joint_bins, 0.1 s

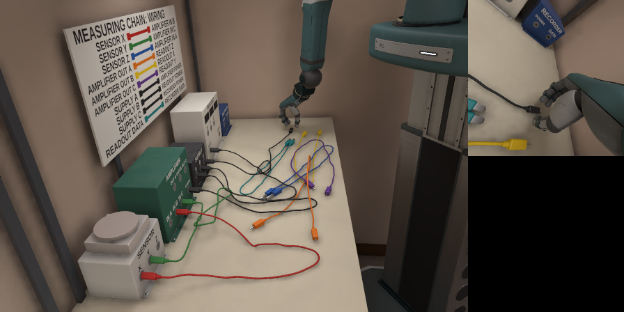R joints 85 76 97 -32 -19, 114 -533 40, -19 -7 -98, 35 -94 0, 31, tips 15 24 124, 24 70 126, 6 70 126. Torso joints 848. Base. Camera 761 646 567, -28 -85 -44, -93 35 -9

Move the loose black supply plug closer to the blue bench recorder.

127 132 123 128 129 86 128 128 128 128 128 128 128 128 128 128 128 128 128
